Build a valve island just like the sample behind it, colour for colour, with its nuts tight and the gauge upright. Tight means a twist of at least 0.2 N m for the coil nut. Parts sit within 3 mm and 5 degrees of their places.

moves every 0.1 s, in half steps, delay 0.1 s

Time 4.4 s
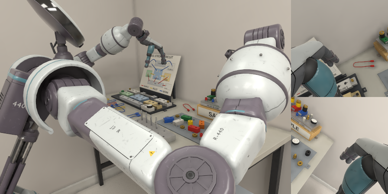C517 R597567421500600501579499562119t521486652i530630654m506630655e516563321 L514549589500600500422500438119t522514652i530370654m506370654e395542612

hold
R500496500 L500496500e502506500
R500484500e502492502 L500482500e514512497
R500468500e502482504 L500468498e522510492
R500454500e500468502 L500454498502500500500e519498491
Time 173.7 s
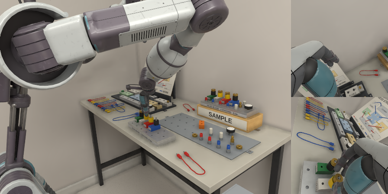C517 R493606535500600507499493600022t521537653i534579654m509579655e546491424 L514513589500600500421501438119t522514652i530370654m506370654e403525599

R498500500500564500500t501500500i500496500m500495500
R498500500500582500500i500496500m500499499
R496502502500592498500t501506499i500499500m500498499e491560567
R496502502500596498500t501515496i499495498m500493497e479540598
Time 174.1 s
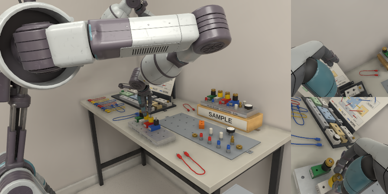C517 R493606535502600506539494592018t522537654i534576655m509575655e547505424 L514513588500600500421501438119t522514652i530370654m506370654e403525599

R496502502500600496500t502523493i498491497m499489496
R498500504500606496500t503523492i498490496m499488495
R498502504498612496500t503524492i498490496e451534626
R498502504496614496500e442476639
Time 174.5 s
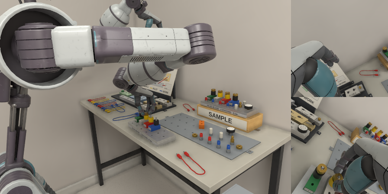C517 R493606535505600503594495533014t522541653i534575654m508573654e540518449 L514513589500600500421501438119t522514652i530370654m506370654e403525599

R500500504496616496500e439450631
R500500504496616496500e440444611
R502500502496616498500e446452588
R504500502498616498500e458474561
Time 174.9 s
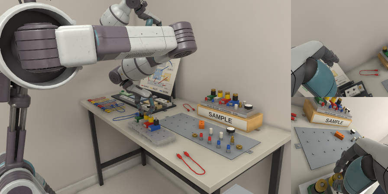C517 R493606535505600498592494461013t522541653i534576654m508573654e531510467 L513513589500600500421500438119t522514652i530370654m506370654e403525599

R504500502498614498500e478512530
R504500502498614500500e491512515
R506500500498616500500e504514496
R506500500498616500500
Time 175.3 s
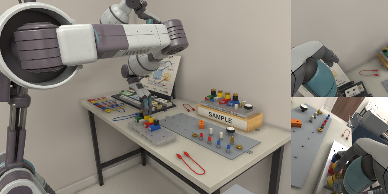C517 R493606536502600494533494406013t522540653i534575654m508573654e526508475 L514513589501600500421501438119t522514652i530370654m506370654e403525599

R506500498498614500500
R504500496500616502500e540530437
R504500496500616502500
R504500496500616502500e551534398
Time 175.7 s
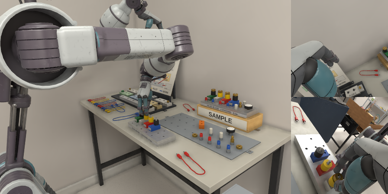C517 R493606536497600494443494418012t517541652i534575654m508572654e534515462 L514513589501600500421501438119t522514652i530370654m506370654e403525599

R504500494500614502500
R504500494502606502500t511522493i498489497m500493497
R503498492502596502500
R503498492502588502500t514521493i498489496
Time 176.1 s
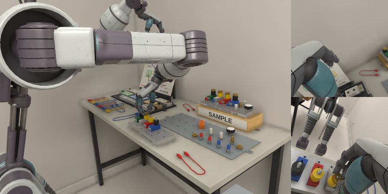C517 R493606536494600498404494474009t513543652i534575654m508570653e541519446 L514513589501600500421501438119t522514652i530370654m506370654e403525599

R501500490502582502500
R501500490502576502500t517520494i497488496
R499498488502570502500t511518494i498490497m500495497
R497498488502564502500t512518495i498488497m500494498e514460441
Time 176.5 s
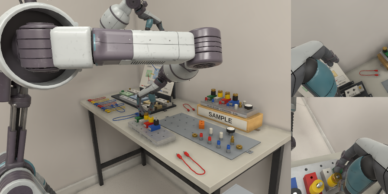C517 R494607537494600502408494538004t511547650i534576654m508567652e547515425 L514513589501600500421501438119t522514652i530370654m506370654e403525599

R495498488502554502500
R495498488502532500500
Rt514512498i497490497m500497499
Rt513506499i498492497m500499499
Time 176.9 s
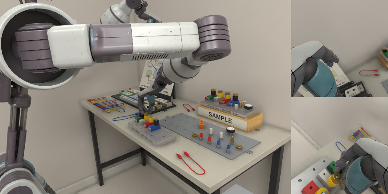C517 R494606536495600504424493564002t509549650i535576655m509567652e548509420 L514513589500600500421501438119t522514652i530370654m506370654e403525599

Rt513503501i498494498m500500499
Rt508501501i499496499m500500499
Rt500502500i500499500m500499500
Rt497503499i500499500
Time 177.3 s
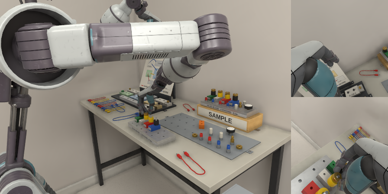C517 R494606536495600505424493565008t511545651i535577655m509569653e548509420 L514513589500600500421500438119t522514652i530370654m506370654e403525599

R494500494t498502499i500500499m500499500
Rm500500499
R496500494t501500499i500501500
Rt501498499i500504500m500503500
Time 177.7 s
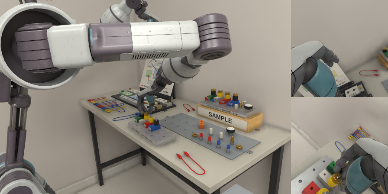C517 R494606536495600505424493565008t508546651i535578655m508570653e548509420 L514513589500600500421501438119t522514652i530370654m506370654e403525599

Rt506491501i499507500m501510501
Rt511488502m501513501
Rt514488503i499502500m501512501
Rt510494502i500498500m500509501
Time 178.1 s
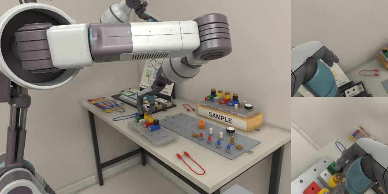C517 R493606535495600504424493565026t516536652i534585655m509580653e548509420 L514513589501600500421501438119t522514652i530370654m506370654e403525599

Rt503499501i500497500
Rt499502500
Rm500505502
R498496502
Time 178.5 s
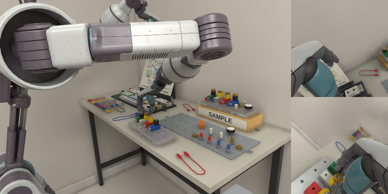C517 R494606535495600505424493565029t522533653i534582655m509583653e548509419 L514513589500600500421501438119t522514652i530370654m506370654e403525599

R498484502500500500500
R500472502500498500500m500503502
R506464498500490500500m500498500
R514466493500474500500m500495499
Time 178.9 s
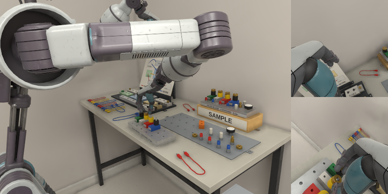C517 R493602535495600505423493564030t521534653i534582655m509587655e548507418 L514513589501600500421501438119t522514652i530370654m506370654e403525599

R529482482498446500500
R542498475498422500500
R550502470498406500500m500499500
R554502470498398498500m500499500
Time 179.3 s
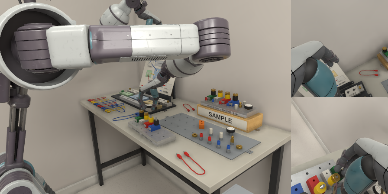C517 R499598531494600503406493533028t521534653i534582655m509583654e548512420 L514513588501600500421501438119t522514652i530370654m506370654e403525599

R552500468496394498500e482498585
R550500466496392496500e478486586
R552500466498392496500e479482578
R554500466498394496500e482478563
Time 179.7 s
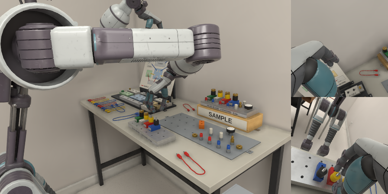C517 R510598524494600499409494459028t521534653i534582655m509582654e545514435 L514513589500600500421501438119t522514652i530370654m506370654e403525599

R554502466496394496500e486472551
R554498466498394494500e485440543
R554498466498394494500e490432525
R552498464498392496500e498444502
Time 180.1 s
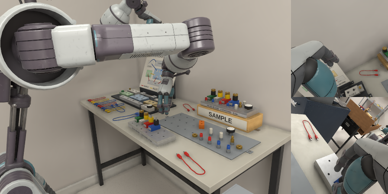C517 R522599517496600497463496407028t521534653i534582655m509582654e542507444 L514513589500600500421501438119t522514652i530370654m506370654e403525599

R551502462498392496500e507456479
R555498462500394496500e509450459
R555498462502394498500e512448441
R553510462500394498500e518470416
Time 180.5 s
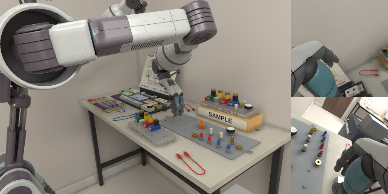C517 R533598509501600496539496408028t521534653i534582655m509582654e543496440 L514513589501600500421501438119t522514652i530370654m506370654e403525599

R553530460500394498500
R553544462502394498500
R552562464502398500500
R544568467502408500500
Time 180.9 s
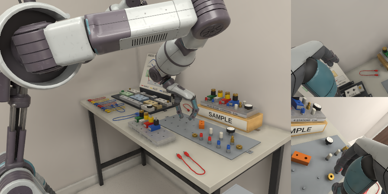C517 R545604502503600497592496461028t521534653i534582655m509582654e547491421 L514513589501600500421501438119t522514652i530370654m506370654e403525599

R532552474504430500500e507524403
R521530482504456500500e504534419
R509514491504480500500e502534448
R502506498e502528470
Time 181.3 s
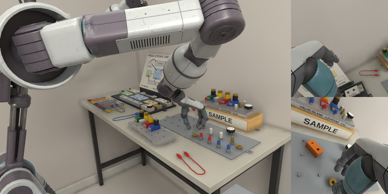C517 R552614496503600499599497512028t521534653i534582655m509582654e549495402 L514513589501600500421501438119t522514652i530370654m506370654e403525599

R500502502e501524482
Re501520486
hold
hold
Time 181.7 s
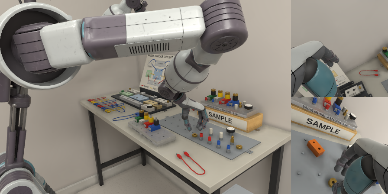C517 R553615496503600501599496514028t521534653i534582655m509582654e549501397 L514513589501600500421501438119t522514652i530370654m506370654e403525599

hold
hold
R500508500e500514496
R500516500e499528492
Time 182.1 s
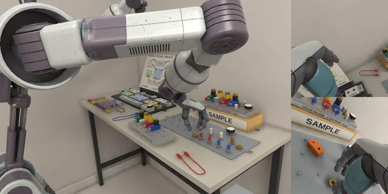C517 R553615496504600501599496514028t521534653i534582655m509582654e549501397 L514513589501600500421501438119t522514652i530370654m506370654e403525599

R500524498e499538490
R500528498e500534496
R500528498
R500522502
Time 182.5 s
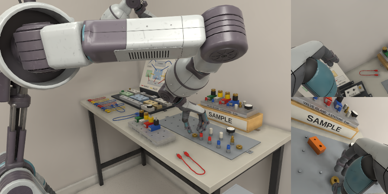C517 R553620496503600500599497514028t521534653i534582655m509582654e549507396 L514513589500600500421501438119t522514652i530370654m506370654e403525599

R500514502
R498512500
R500508498
hold
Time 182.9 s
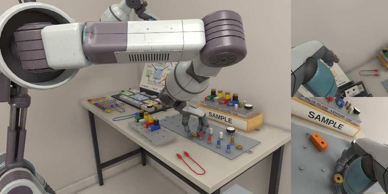C517 R553624496503600501599496514027t521534653i534582655m509582654e549510397 L514513589501600500421501438119t522514652i530370654m506370654e403525599

R500504500
R500504500
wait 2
Rt500502500i500496500m500497500
Rt500504500i500495500m500495500
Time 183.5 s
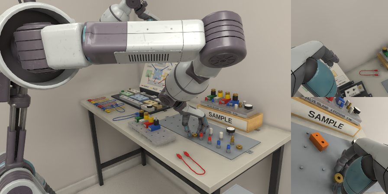C517 R553624496503600501599497514027t521534653i534582655m509582654e549510397 L514513589501600500421501438119t522514652i530370654m506370654e403525599

Ri500495500m500495500
Rt500504500i500495500m500495500
Rt500504500i500495500m500495500
Rt501500500i500494500m500498500
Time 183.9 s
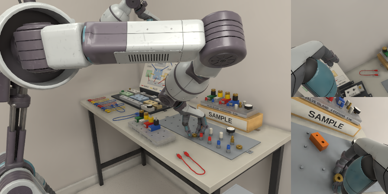C517 R552624496503600501599497514019t521536653i534576655m509576655e549510397 L513513589501600500421501438119t522514652i530370654m506370654e403525599

Rt500503499i499499499
Rt501507498i499498498m500498498
Rt501511497i499497498m500497498
hold
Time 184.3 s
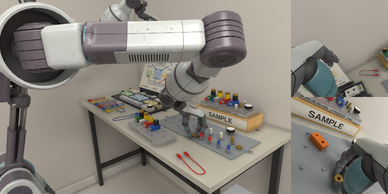C517 R552624496503600501599497514018t521536653i534574654m509575654e549510397 L514513589501600500421501438119t522514652i530370654m506370654e403525599

R502494500
R500480500
R490452507500490500500
R473422516500476500500
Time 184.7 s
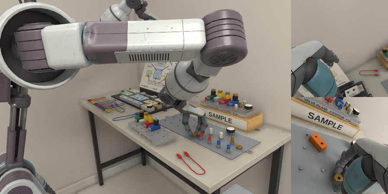C517 R552621496503600501599497515016t522538653i534574654m509575654e549509396 L514513589500600500421501438119t522514652i530370654m506370654e403525599

R446408530500454500500
R419414544500432500500
R399436551498416500500e496472474
R392464558500406502500e497490486
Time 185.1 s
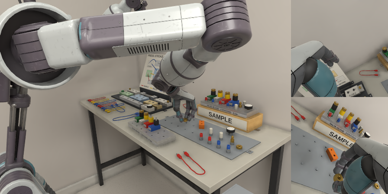C517 R539603503504600502586496551016t522538653i534574654m509575654e548499391 L513513589501600500421501438119t522514652i530370654m506370654e403525599

R390488560500402502500e502510496
R390496562500402502500e503500520
R392500558502406504500e503494538
R400498555502412504500e502476556
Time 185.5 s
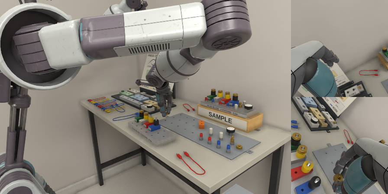C517 R516600516503600502532497595016t522538653i534574654m509575654e548498392 L514513589500600500421501438119t522514652i530370654m506370654e403525599

R419500546502428504500
R446498534502452504500
R471500518500474504500
R488504505500488504500
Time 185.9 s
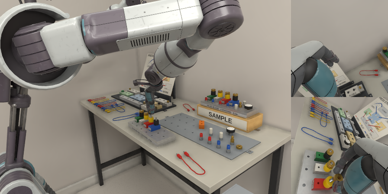C517 R500600524500600503486497599016t522538653i534574654m509575654e548489407 L514513589501600500421501438119t522514652i530370654m506370654e403525599

R498502500
Rt500508499m499496499
hold
hold
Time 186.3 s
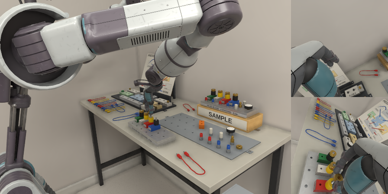C517 R500600524499600504484496599016t522538653i534574654m509575654e548489407 L514513589500600500421501438119t522514652i530370654m506370654e403525599

hold
hold
hold
R500506498
R500510498
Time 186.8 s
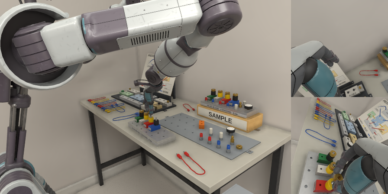C517 R500600525499600504484496599016t522538653i534574654m508575654e548489407 L514513589501600500421501438119t522514652i530370654m506370654e403525599

R500510500
R502508502
R500508502
R500508500t499507498
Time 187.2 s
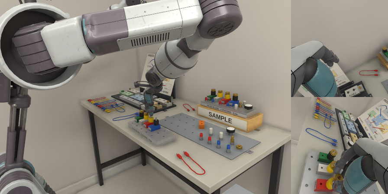C517 R500602524499600504484496599016t522538653i534574654m508575654e548491407 L514513589501600500421501438119t522514652i530370654m506370654e403525599

R500508500
R500510500
R500510500
R500508500
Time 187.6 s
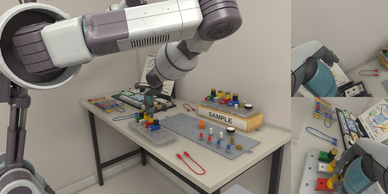C517 R500604525499600504484496599016t521538653i534574654m508575654e548493408 L514513589501600500421501438119t522514652i530370654m506370654e403525599

R500508500
R500506500
R500504500
hold
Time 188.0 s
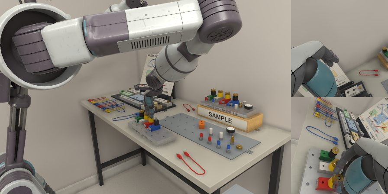C517 R500605525499600504484496599016t521538653i534574654m508575654e549494408 L514513589501600500421501438119t522514652i530370654m506370654e403525599

hold
hold
R498502500500524500500
R496502500500550500500e506584470
R498502498500574500500
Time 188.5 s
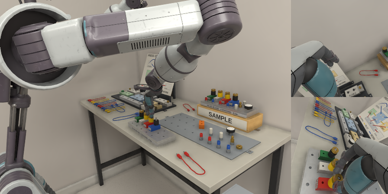C517 R500605525500600503490497599016t520538653i534573654m508575654e549498406 L514513589501600500421501438119t522514652i530370654m506370654e403525599

R498500500502590498500
R498502500502600498500e493582549
R496500502502602498500
R498500502500606496500
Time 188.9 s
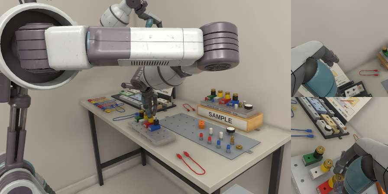C517 R500605525501600503549497587016t520539653i534574654m508576655e549516408 L514513589500600500421501438119t522514652i530370654m506370654e403525599

R498502502500612496500
R498502502498612496500
R498502502498610496500e463542623
R498502502496610496500e465496625
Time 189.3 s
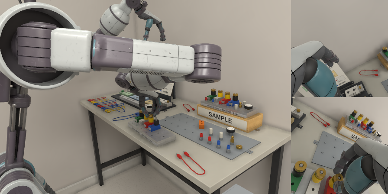C517 R500605525503600503597497526016t520539653i534574654m508576655e544531429 L514513589500600500421501438119t522514652i530370654m506370654e403525599

R498500502496608496500e468454619
R500500502496606496500e471438602
R500500500496608498500e472436586
R502500500496612500500t502507498m501495498e475428570
